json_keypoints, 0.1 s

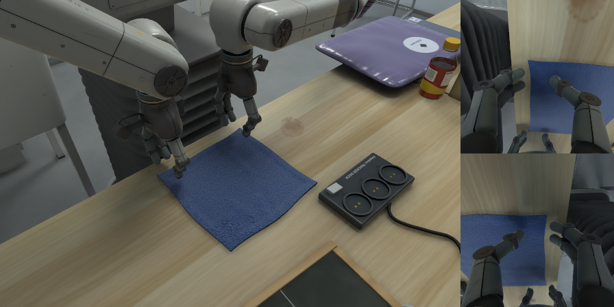R 357 -171 38, 0 0 -100, -100 -2 0, 40, tips 0 -29 145, 12 28 146, -12 28 146. L 351 6 40, -1 0 -100, 100 2 -1, 40, tips 0 29 146, 12 -28 147, -12 -28 147. Camera 808 -378 517, -57 45 -69, 63 77 -2
{"right": {"points": [356.3, -171.0, 158.3, 386.8, -170.4, 38.4, 326.7, -171.8, 38.2], "thumb": [0.0, -29.3, 145.4], "index": [11.5, 27.9, 146.4], "middle": [-11.5, 27.9, 146.4]}, "left": {"points": [352.0, 5.2, 159.9, 381.2, 6.3, 39.7, 321.6, 4.9, 40.0], "thumb": [0.0, 29.0, 145.6], "index": [11.5, -27.7, 146.7], "middle": [-11.5, -27.7, 146.7]}}

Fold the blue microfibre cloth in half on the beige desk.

{"right": {"points": [356.9, -171.6, 142.1, 387.4, -170.8, 22.2, 327.0, -172.3, 22.1], "thumb": [0.0, -29.6, 145.8], "index": [11.5, 28.2, 146.5], "middle": [-11.5, 28.2, 146.5]}, "left": {"points": [352.5, 5.4, 142.5, 382.1, 6.4, 22.3, 322.0, 4.9, 22.6], "thumb": [0.0, 29.4, 145.9], "index": [11.5, -28.1, 146.8], "middle": [-11.5, -28.1, 146.8]}}
